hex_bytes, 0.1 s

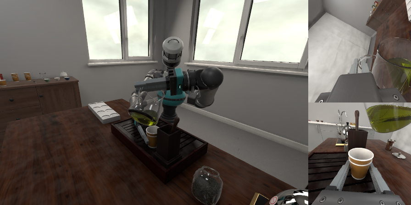R 5 351 522, 43 24 -87, -90 0 -44, 54. L -47 108 450, -99 14 1, 13 84 53, 10. Camera 438, 1 34 94, 100 -2 0

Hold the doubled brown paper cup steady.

8008008008008008005B47BE84F83083584589CFFF
